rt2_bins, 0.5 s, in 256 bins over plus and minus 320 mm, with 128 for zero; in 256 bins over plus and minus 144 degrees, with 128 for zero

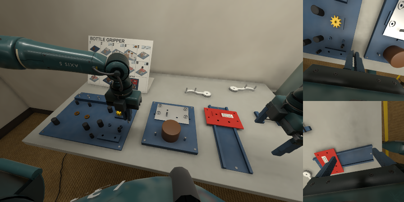R 400 -309 938, 0 0 -100, -100 0 0, 110. L 388 172 921, -1 0 -100, 1 -100 -1, 6. Base. Head 12 42. Camera 111 18 1278, 73 15 -67, 21 -98 0

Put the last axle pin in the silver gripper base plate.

0 128 128 128 128 128 128 0 153 80 130 128 128 128 254 128 128 128 128 128
